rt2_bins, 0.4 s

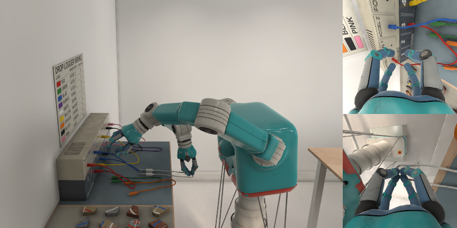R 308 61 7, -20 2 -98, 64 -75 -15, 6, tips 0 -10 123, 9 0 123, 0 9 123, -9 0 123. L 624 148 161, 75 -6 -66, -52 -67 -54, 34, tips 0 24 123, 24 0 123, 0 -23 123, -23 0 123. Base. Camera 521 1290 650, -10 -95 -29, -100 10 2

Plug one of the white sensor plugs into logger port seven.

0 141 124 156 127 115 128 190 128 117 128 138 128 128 128 139 128 117 128 128 128 128 128 128 128 128 187 128 128 128 128 128 128 128 128 128 128 128 128 128 128 128
